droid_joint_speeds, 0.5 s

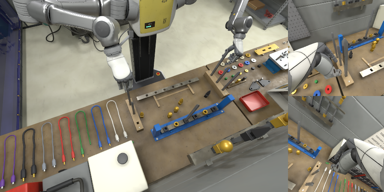R joints 102 99 -89 138 76 -65 68, 538 -330 1203, 0 0 -100, 100 0 0, 11, tips 15 31 134, 17 71 135, 7 47 80, -11 43 71. L joints 75 107 -116 133 23 -9 96, 474 363 992, -3 -42 -91, -100 6 0, 16, tips 15 -28 134, 16 -73 135, 7 -47 80, -11 -44 71. Torso joints 762. Base. Camera 879 -390 1727, -44 18 -88, 38 92 0

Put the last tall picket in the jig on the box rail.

[0.00, 0.00, 0.00, 0.00, 0.00, 0.00, 0.00, 0.89, 0.000, 0.000, 0.000, 0.000, 0.000, 0.000, 0.000, 0.000, 0.000, 0.000, 0.000, 0.000, -0.32, -0.08, 0.25, 0.03, -0.64, -0.15, 0.69, 0.90, 0.003, -0.012, 0.000, 0.001, 0.008, 0.000, 0.000, 0.000, 0.000, 0.000, 0.000, 0.000, 0.000, 0.000, 0.000, 0.000]
